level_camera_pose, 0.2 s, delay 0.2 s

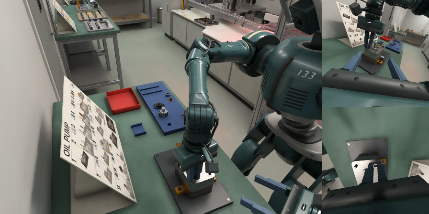R 83 527 405, 0 100 -1, -88 0 -48, 12. L 222 494 333, -75 13 65, 66 1 75, 75. Base. Camera 631, -1 57 82, 100 2 0
R521632351500600499412500452012 L555623333425513565566501575075 B500500500

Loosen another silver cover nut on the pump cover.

R521632351500600500479500402006 L556623333
